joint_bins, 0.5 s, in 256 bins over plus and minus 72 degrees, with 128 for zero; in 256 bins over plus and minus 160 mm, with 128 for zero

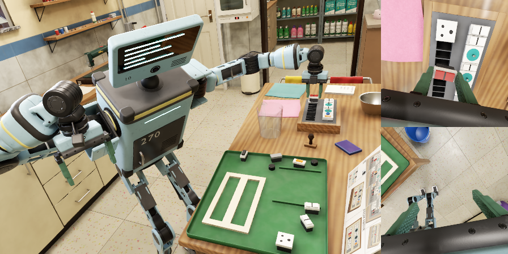R joints 164 68 -96 111 -60 116 -130, 380 -359 337, 0 0 -100, 0 -100 0, 110. L joints 99 89 -62 64 87 -96 -95, 367 746 120, 0 1 -100, 93 36 0, 44. Torso joints 365. Base. Camera 1068 -480 757, -73 49 -48, 62 77 -16

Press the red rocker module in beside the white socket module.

128 128 128 128 128 128 128 255 125 126 127 112 129 132 123 78 128 128 128 128
